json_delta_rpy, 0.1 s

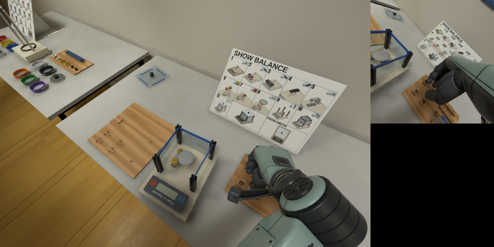R 594 106 181, 1 2 -100, 78 62 2, 17, tips 19 38 149, 31 74 150, 8 74 150, -13 49 79. Base. Camera 347 68 661, 34 50 -79, 80 -60 -3

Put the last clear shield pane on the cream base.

{"arm": {"position": {"x": 2.0, "y": -6.4, "z": 0.7}, "rotation": {"roll": -0.1, "pitch": 0.5, "yaw": -3.1}, "grip": 0.16}}
